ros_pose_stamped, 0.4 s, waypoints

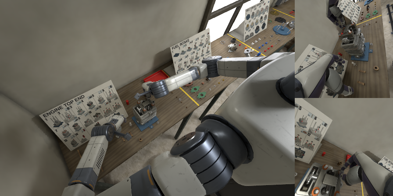R 480 72 226, 0 0 -100, 98 -20 0, 1, tips 14 35 124, 16 57 125, 7 45 62, -11 43 56, -21 42 51. L 417 296 170, 0 0 -100, -67 74 0, 81, tips 15 2 124, 24 -95 125, 6 -95 125, -10 -40 66, -21 -39 59. Base. Camera 88 344 950, 44 -31 -84, -58 -82 0
right_pose: {position: {x: 0.4801, y: 0.0722, z: 0.2262}, orientation: {x: -0.776, y: -0.631, z: -0.003, w: 0.001}}
right_gripper: {position: 0.0011}
right_thumb: {thumb_x: 0.0140, thumb_y: 0.0351, thumb_z: 0.1241}
right_index: {index_x: 0.0163, index_y: 0.0570, index_z: 0.1255}
right_middle: {middle_x: 0.0066, middle_y: 0.0453, middle_z: 0.0623}
right_ring: {ring_x: -0.0105, ring_y: 0.0430, ring_z: 0.0561}
right_little: {little_x: -0.0214, little_y: 0.0417, little_z: 0.0506}
left_pose: {position: {x: 0.4168, y: 0.2960, z: 0.1699}, orientation: {x: -0.359, y: 0.933, z: 0.002, w: 0.002}}
left_gripper: {position: 0.0815}
left_thumb: {thumb_x: 0.0150, thumb_y: 0.0016, thumb_z: 0.1244}
left_index: {index_x: 0.0235, index_y: -0.0948, index_z: 0.1254}
left_middle: {middle_x: 0.0061, middle_y: -0.0949, middle_z: 0.1254}
left_ring: {ring_x: -0.0103, ring_y: -0.0403, ring_z: 0.0659}
left_little: {little_x: -0.0214, little_y: -0.0392, little_z: 0.0593}
base: {forward: 0.0000, left: 0.0000, turn_left: 0.000}

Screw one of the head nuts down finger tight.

right_pose: {position: {x: 0.4801, y: 0.0729, z: 0.2260}, orientation: {x: -0.774, y: -0.633, z: 0.001, w: 0.001}}
right_gripper: {position: 0.0063}
right_thumb: {thumb_x: 0.0136, thumb_y: 0.0304, thumb_z: 0.1243}
right_index: {index_x: 0.0158, index_y: 0.0607, index_z: 0.1259}
right_middle: {middle_x: 0.0066, middle_y: 0.0453, middle_z: 0.0622}
right_ring: {ring_x: -0.0098, ring_y: 0.0424, ring_z: 0.0559}
right_little: {little_x: -0.0208, little_y: 0.0409, little_z: 0.0511}
left_pose: {position: {x: 0.4174, y: 0.2966, z: 0.1686}, orientation: {x: -0.353, y: 0.935, z: -0.002, w: 0.001}}
left_thumb: {thumb_x: 0.0151, thumb_y: 0.0019, thumb_z: 0.1247}
left_middle: {middle_x: 0.0061, middle_y: -0.0947, middle_z: 0.1253}
left_ring: {ring_x: -0.0104, ring_y: -0.0403, ring_z: 0.0654}
left_little: {little_x: -0.0214, little_y: -0.0391, little_z: 0.0586}
base: {forward: 0.0000, left: 0.0002, turn_left: 0.000}
